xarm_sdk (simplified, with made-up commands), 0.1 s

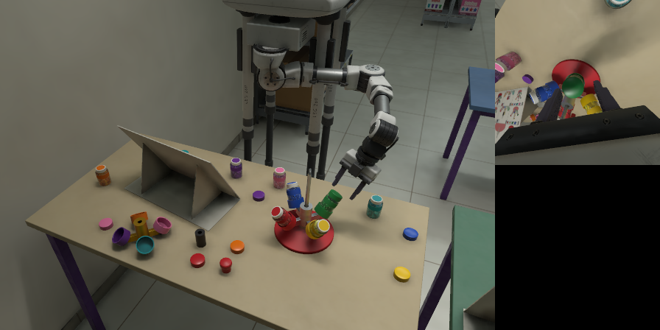R 516 369 155, 17 -34 -93, 29 92 -28, 59. Base. Camera 1470 478 926, -73 -35 -59, -42 91 -2
arm.set_servo_cartesian([516.0, 368.8, 155.0, -163.2, 14.6, 167.0])
arm.set_gripper_position(460)
base.move(0.0, 0.0, 0.0)

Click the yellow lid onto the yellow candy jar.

arm.set_servo_cartesian([532.8, 413.3, 158.3, -165.7, 11.7, 174.9])
arm.set_gripper_position(522)
base.move(-0.1, 0.0, 0.0)
